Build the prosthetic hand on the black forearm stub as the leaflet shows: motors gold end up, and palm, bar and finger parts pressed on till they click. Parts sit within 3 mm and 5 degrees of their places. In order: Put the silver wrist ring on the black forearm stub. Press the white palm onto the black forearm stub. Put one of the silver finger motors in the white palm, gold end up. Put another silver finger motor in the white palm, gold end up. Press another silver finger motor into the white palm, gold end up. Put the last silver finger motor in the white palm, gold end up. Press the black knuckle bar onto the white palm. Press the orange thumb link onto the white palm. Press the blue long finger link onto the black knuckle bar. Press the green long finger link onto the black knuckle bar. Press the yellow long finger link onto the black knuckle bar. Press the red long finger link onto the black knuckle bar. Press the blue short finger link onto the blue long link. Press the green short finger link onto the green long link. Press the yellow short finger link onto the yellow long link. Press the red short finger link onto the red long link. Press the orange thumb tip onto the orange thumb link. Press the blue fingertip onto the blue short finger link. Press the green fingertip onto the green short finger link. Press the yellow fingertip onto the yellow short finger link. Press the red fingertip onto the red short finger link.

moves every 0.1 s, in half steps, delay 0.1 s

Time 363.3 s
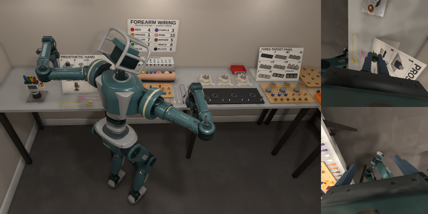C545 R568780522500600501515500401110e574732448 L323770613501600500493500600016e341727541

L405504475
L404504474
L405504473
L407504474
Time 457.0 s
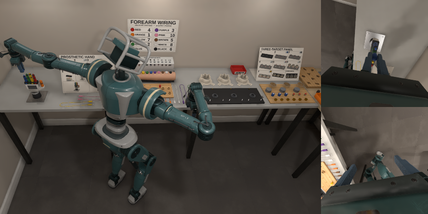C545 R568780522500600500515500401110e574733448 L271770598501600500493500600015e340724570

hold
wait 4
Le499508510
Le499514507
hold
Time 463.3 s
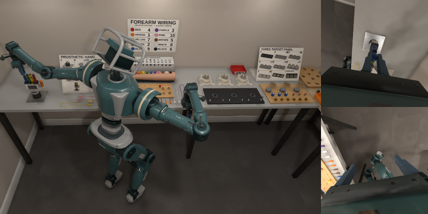C545 R561780521500600501515500401110e567733446 L270777599500600499491501600015e334745567

Le495474475
Le495472475
Le496468476
Le497468480
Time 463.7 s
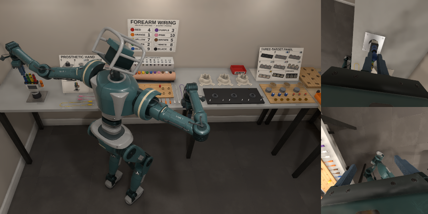C545 R561780520500600500515500401110e567733446 L270777599500600499491501600015e332740562

Le497466486
Re500498500 Le499464487
Le501462487
hold
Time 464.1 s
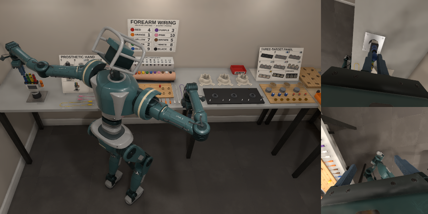C545 R561780521500600500515500401110e567732446 L270777599500600499491501600015e332733558

Le501486496
Re500506500
hold
hold
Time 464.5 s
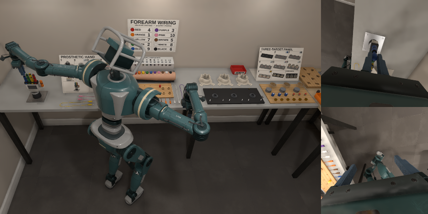C545 R561780520500600500515500401110e567732446 L270777599501600500491500600015e332729557

hold
hold
L499502499
hold
L496502499
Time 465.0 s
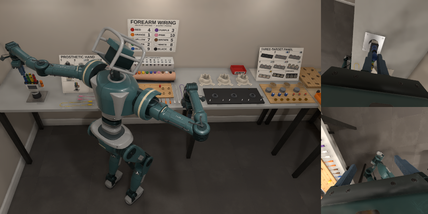C545 R561780521500600501515500401110e567733446 L270777599501600500491500600015e332730557

L497504500
L497506500
L500506500
L500506500
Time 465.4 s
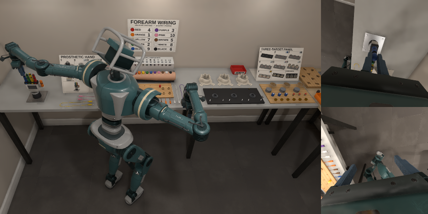C545 R561780521500600500515500401110e567733446 L269778599501600500491500600015e332730558

L500508500
L500508500
L499510499
L497512500
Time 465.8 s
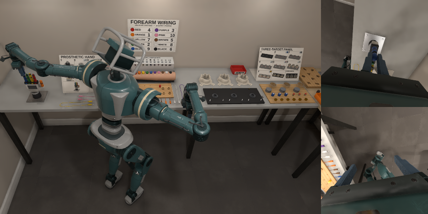C545 R561780521500600501515500401110e567733446 L270779599500600500491500600015e332730558

L499512501
L499502501
hold
hold
